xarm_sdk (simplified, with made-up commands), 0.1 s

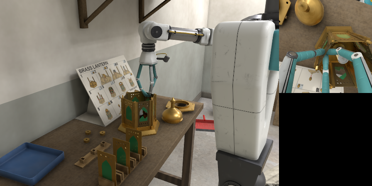R 508 -312 149, 0 0 -100, 9 100 0, 2, tips 0 -8 201, 6 4 200, -6 4 200. Base. Camera -82 499 511, 59 -74 -33, -79 -62 -1
arm.set_servo_cartesian([508.0, -311.8, 149.2, 179.9, -0.1, 175.0])
arm.set_gripper_position(11)
arm.move_thumb(0.0, -7.9, 200.7)
arm.move_index(5.8, 4.3, 200.3)
arm.move_middle(-6.1, 4.2, 200.3)
base.move(0.0, 0.0, 0.0)

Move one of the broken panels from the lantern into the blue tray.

arm.set_servo_cartesian([508.3, -311.6, 149.1, 179.9, -0.1, 175.0])
arm.set_gripper_position(0)
arm.move_thumb(0.0, 4.1, 195.7)
arm.move_index(-6.2, -3.7, 194.3)
arm.move_middle(3.9, -2.8, 194.3)
base.move(0.1, -0.1, 0.0)
